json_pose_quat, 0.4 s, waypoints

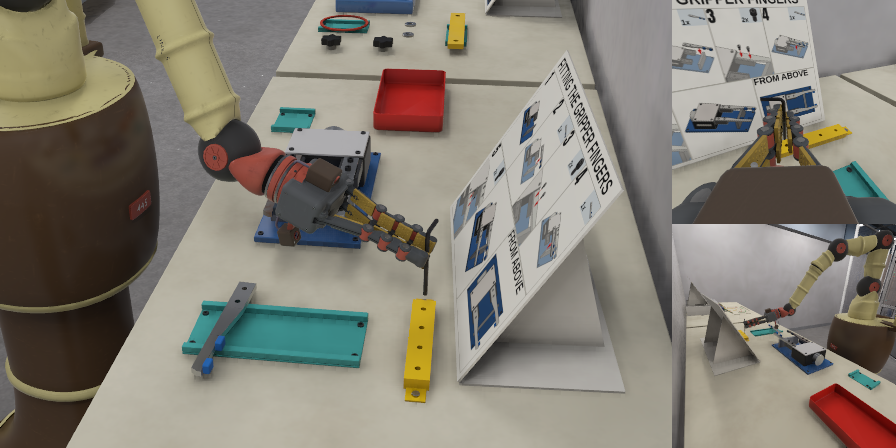R 728 -177 99, 95 -7 -32, -7 -100 0, 4. Base. Camera 984 -1097 691, -32 80 -50, 93 36 -1
{"arm": {"position": [0.728, -0.177, 0.099], "rotation": [0.021, 0.811, -0.028, 0.584], "gripper": 0.004}, "base": [0.000, 0.000, 0.000]}

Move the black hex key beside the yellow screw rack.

{"arm": {"position": [0.724, -0.179, 0.085], "gripper": 0.000}}
